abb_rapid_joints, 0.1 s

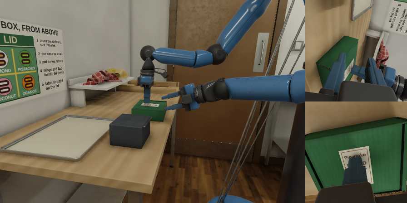R joints -24 27 68 0 -95 12, 556 -3 872, 1 0 -100, 21 -98 0, 0. L joints -34 -30 110 112 33 -14, 420 119 905, 94 -4 -34, 34 -2 94, 35. Torso joints 742. Base. Camera 209 850 1100, 34 -91 -24, -93 -35 3
T_ROB_R: MoveAbsJ [-24.2,27.4,68.3,-0.2,-95.4,11.8], vmax, fine, tool0;
T_ROB_R: g_MoveTo 0.0;
T_ROB_L: MoveAbsJ [-34.2,-30.0,110.2,112.2,32.5,-14.0], vmax, fine, tool0;
T_ROB_L: g_MoveTo 34.9;
Set_torso [741.5];
Set_base [0.0,0.0,0.0];

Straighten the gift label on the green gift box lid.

T_ROB_R: MoveAbsJ [-24.6,24.7,72.4,-0.3,-96.3,12.1], vmax, fine, tool0;
T_ROB_R: g_MoveTo 4.0;
T_ROB_L: MoveAbsJ [-34.1,-30.0,110.1,112.2,32.4,-14.1], vmax, fine, tool0;
Set_base [-0.1,-0.1,0.0];
